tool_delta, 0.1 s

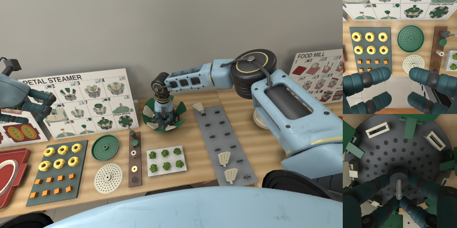R -33 590 347, 1 99 -15, 100 -1 3, 20, tips 18 -19 131, 19 17 131, -19 5 131, -19 -6 131. L -365 315 192, 0 100 0, 99 0 15, 20, tips 19 18 109, 19 -18 109, -19 -18 109, -19 18 109. Base. Head -9 57. Camera 637, 0 84 54, 100 0 0

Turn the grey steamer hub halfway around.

R501496499504501525485t500509496i500485494m500484491r500517492 L500500500500500500501t500500500i500500500m500500500r500500500 B500500500 E500500
